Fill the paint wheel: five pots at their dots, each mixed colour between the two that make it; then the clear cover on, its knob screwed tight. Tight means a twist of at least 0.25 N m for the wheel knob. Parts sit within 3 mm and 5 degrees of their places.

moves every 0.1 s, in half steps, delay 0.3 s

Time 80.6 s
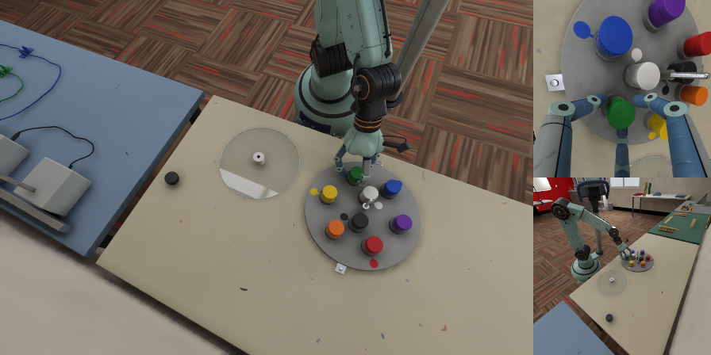C565 R550666326502591458416479451048t500467647i525514646m471517646e528565424

R499470502
R490442503500502500500
R467438509500508500500
R441452515503516500500t500499500i501501500m499501500
R413476522510522502500
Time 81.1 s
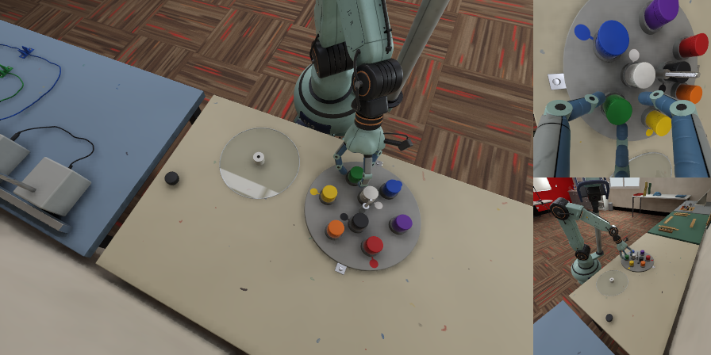C565 R549661326502591458415479451054t500465647i530517646m469518646e528565426

R391500526518522503500t500496500i503502500m497502500
R383514528526520501500t500497500
R380520528533518501500t500497500i503502500m497501500
R380524528536516498500
R380526528535514493500
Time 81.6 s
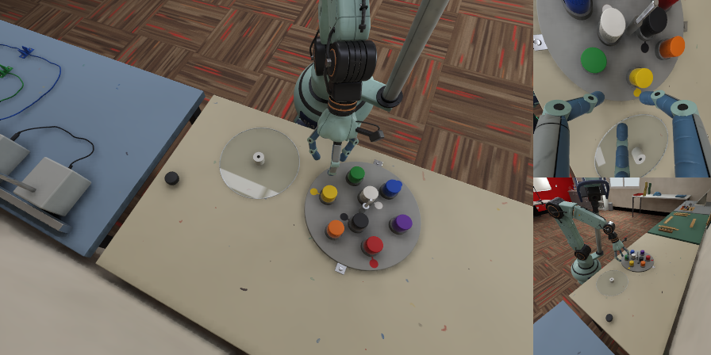C565 R527654332495594467409483463059t500462647i532519646m468519646e531564434

R383526528529516491500
R384524529523520492500
R405518524514518498500
R429512518506516502500
R460506511502510501500
